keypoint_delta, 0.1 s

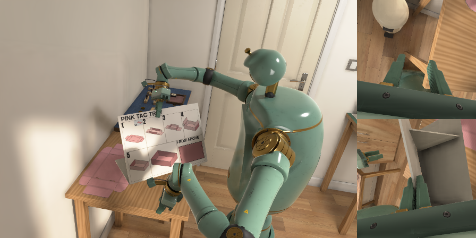R -47 583 1137, -8 81 -58, -45 50 75, 3. L 1 770 763, -31 92 24, 15 -20 97, 40. Base. Camera 910, 4 46 89, 100 -9 0

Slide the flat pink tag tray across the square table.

R514501536476501506485497502 L500500500500500500500500500
